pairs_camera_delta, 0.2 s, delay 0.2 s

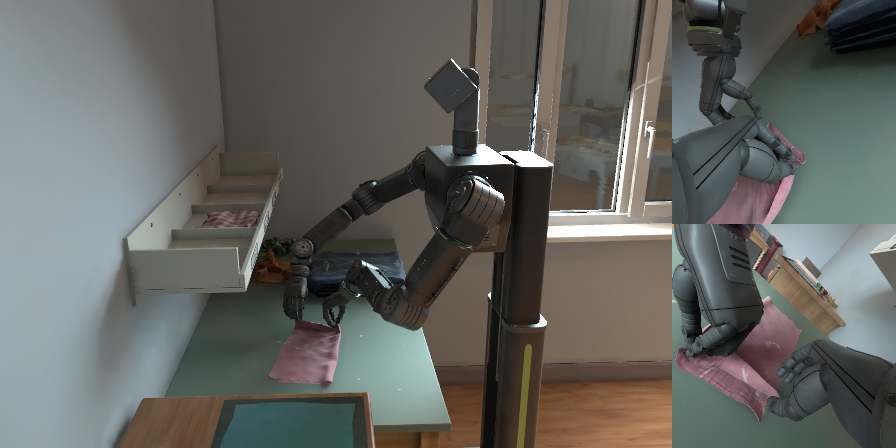R -109 278 1812, 0 98 19, -14 19 -97, 26, tips 13 20 104, 18 58 105, 3 59 105, -10 59 102, -23 61 92. L -2 299 1814, 2 95 31, 94 8 -32, 0, tips 13 -33 105, 19 -43 106, 4 -41 105, -11 -38 102, -23 -40 92. Base. Camera 867, -2 -95 -31

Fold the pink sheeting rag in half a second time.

R: position x=-2 y=+1 z=-12 rotation rx=+6.7 ry=-3.7 rz=-2.1 grip=-1 thumb thumb_x=+0 thumb_y=+0 thumb_z=+0 index index_x=+0 index_y=+0 index_z=+0 middle middle_x=+0 middle_y=+1 middle_z=+0 ring ring_x=+0 ring_y=+0 ring_z=+0 little little_x=+0 little_y=+0 little_z=+0 | L: position x=+1 y=+5 z=+2 thumb thumb_x=+1 thumb_y=-17 thumb_z=-7 index index_x=-3 index_y=+10 index_z=-4 middle middle_x=+0 middle_y=+3 middle_z=-1 ring ring_x=+0 ring_y=+0 ring_z=+0 little little_x=+0 little_y=+0 little_z=+0 | base forward=+0 left=+0 turn_left=+0.0
